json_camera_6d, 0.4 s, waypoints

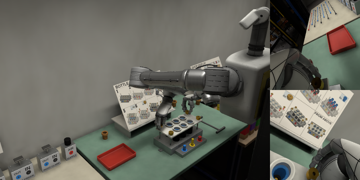R 352 141 1742, -1 91 42, -52 -36 78, 22, tips 15 31 134, 26 69 135, 7 69 136, -11 46 60. L 155 215 1591, 2 91 42, 47 -38 80, 21, tips 15 -31 135, 26 -68 136, 7 -68 136, -11 -46 60. Base. Camera 1016, -1 -91 -42
{"right": {"position": [0.352, 0.141, 1.742], "rotation": [-0.856, 0.213, -0.470, -0.516, -0.364, 0.775], "gripper": 0.022, "thumb": [0.015, 0.031, 0.134], "index": [0.026, 0.069, 0.135], "middle": [0.007, 0.069, 0.136], "ring": [-0.011, 0.046, 0.060]}, "left": {"position": [0.155, 0.215, 1.591], "rotation": [-0.880, -0.183, 0.437, 0.474, -0.376, 0.796], "gripper": 0.021, "thumb": [0.015, -0.031, 0.135], "index": [0.026, -0.068, 0.136], "middle": [0.007, -0.068, 0.136], "ring": [-0.011, -0.046, 0.060]}, "base": [0.000, 0.000, 0.000]}

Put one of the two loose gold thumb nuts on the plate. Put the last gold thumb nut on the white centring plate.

{"right": {"position": [0.353, 0.142, 1.741], "rotation": [-0.829, 0.236, -0.508, -0.560, -0.344, 0.754], "gripper": 0.024, "thumb": [0.015, 0.030, 0.134], "index": [0.027, 0.070, 0.135], "middle": [0.007, 0.070, 0.136], "ring": [-0.011, 0.046, 0.061]}, "left": {"position": [0.157, 0.214, 1.592], "rotation": [-0.903, -0.172, 0.393, 0.429, -0.385, 0.817], "gripper": 0.023, "thumb": [0.015, -0.030, 0.135], "index": [0.026, -0.069, 0.136], "middle": [0.006, -0.069, 0.136], "ring": [-0.011, -0.046, 0.061]}, "base": [0.000, 0.000, 0.000]}
